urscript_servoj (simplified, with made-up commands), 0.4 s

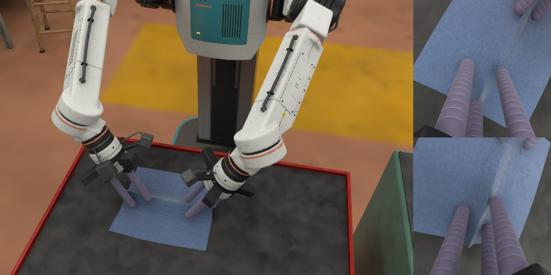R joints 126 1 12 59 41 -67 30, 803 -57 980, 16 51 -85, 26 80 53, 34. L joints 122 7 22 54 29 -70 -27, 808 70 980, 13 -52 -85, -74 -62 27, 35. Torso joints 654. Camera 1327 205 1766, -68 -14 -72, -20 98 0
right: servoj([2.1977, 0.0217, 0.2113, 1.0225, 0.7178, -1.1637, 0.5280])
right: rq_move(180)
left: servoj([2.1304, 0.1211, 0.3780, 0.9446, 0.5142, -1.2283, -0.4648])
left: rq_move(177)
set_torso([0.654])

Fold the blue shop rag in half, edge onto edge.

right: servoj([2.2333, -0.0613, 0.1345, 1.0484, 0.6923, -1.1247, 0.6894])
right: rq_move(213)
left: servoj([2.1764, 0.0512, 0.2965, 0.9836, 0.4832, -1.1714, -0.3163])
left: rq_move(212)
